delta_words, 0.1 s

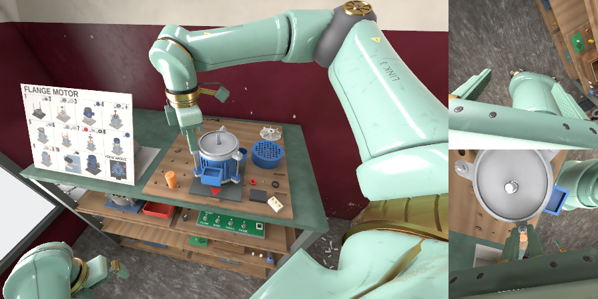R -85 283 332, 1 100 0, 35 0 -93, 15. L -333 575 69, 0 100 0, 83 0 56, 110. Base. Head -34 43. Camera 1323, 0 68 74, 100 0 0

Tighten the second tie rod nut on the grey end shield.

R down 2 away 1 ccw 19 L right 0 B500500500
